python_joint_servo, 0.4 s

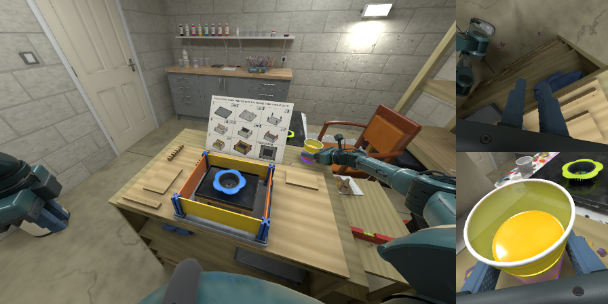R joints 53 58 -74 38 -9 35 -97, 620 -562 50, 87 24 -43, 26 -96 0, 67. L joints 84 74 -75 122 -86 99 -26, 365 310 200, 0 0 -100, 96 26 -1, 16. Torso joints 410. Base. Head -13 38. Camera 113 -19 530, 77 -18 -62, -22 -97 0
right.servo_j([0.930, 1.019, -1.293, 0.656, -0.151, 0.617, -1.693])
right.gripper.move(0.067)
left.servo_j([1.468, 1.284, -1.302, 2.137, -1.498, 1.729, -0.450])
left.gripper.move(0.016)
torso.move(0.410)
base.move(0.000, 0.000, 0.000)
head.move(-0.225, 0.664)

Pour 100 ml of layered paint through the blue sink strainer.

right.servo_j([0.941, 1.055, -1.303, 0.717, -0.163, 0.598, -1.671])
right.gripper.move(0.063)
left.servo_j([1.468, 1.287, -1.302, 2.139, -1.497, 1.729, -0.451])
